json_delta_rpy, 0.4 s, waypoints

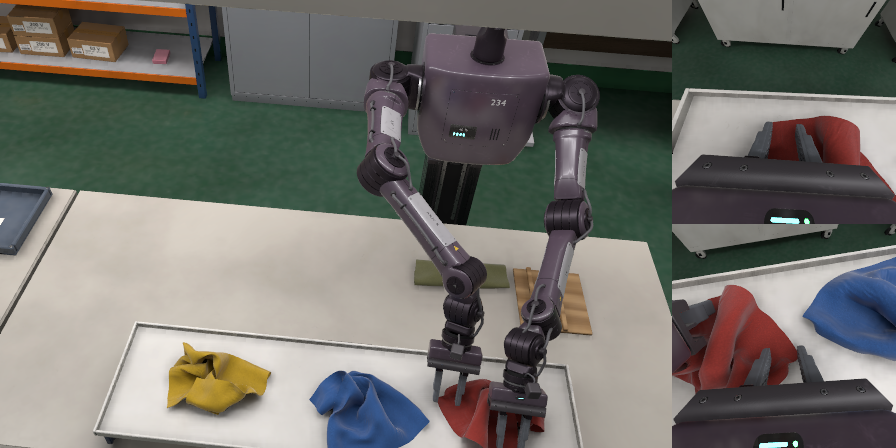R 703 -44 882, 55 -5 -83, -8 -100 0, 37. L 797 85 882, 67 -4 -74, -6 -100 0, 32. Base. Camera 1409 -264 2130, -69 -4 -72, -9 100 3

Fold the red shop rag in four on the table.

{"right": {"position": {"x": -0.4, "y": 2.2, "z": -3.0}, "rotation": {"roll": 0.2, "pitch": 0.7, "yaw": 0.5}, "grip": 0.25}, "left": {"position": {"x": -0.7, "y": -2.1, "z": -2.4}, "rotation": {"roll": 0.0, "pitch": 0.2, "yaw": 0.0}, "grip": 0.21}, "base": {"forward": 0.1, "left": 0.0, "turn_left": 0.0}}
